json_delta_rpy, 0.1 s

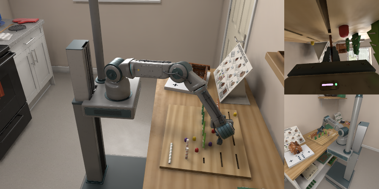R 646 -91 66, 5 91 -42, -100 5 0, 6. Base. Camera 359 -1272 984, -10 83 -55, 99 11 -1

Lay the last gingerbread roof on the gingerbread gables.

{"arm": {"position": {"x": 0.0, "y": 0.0, "z": 4.1}, "grip": 0.00}}
